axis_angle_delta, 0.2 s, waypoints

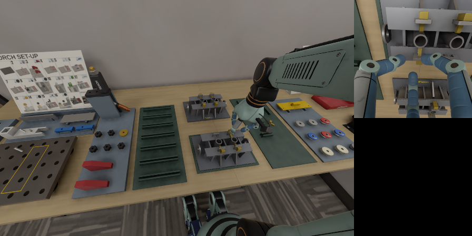R 313 -97 121, 1 0 -100, 48 88 0, 32, tips 0 -23 147, 21 12 146, -21 12 147. Base. Camera 59 200 536, 64 -9 -77, -14 -99 0

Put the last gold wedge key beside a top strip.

position: 1.3 -4.1 0.4; rotation: 0.00 0.00 1.00 6.3; gripper: 2.6; thumb: 0.0 0.4 -0.2; index: -0.5 -0.3 -0.2; middle: 0.5 -0.3 -0.2
base: 0.0 0.0 0.0
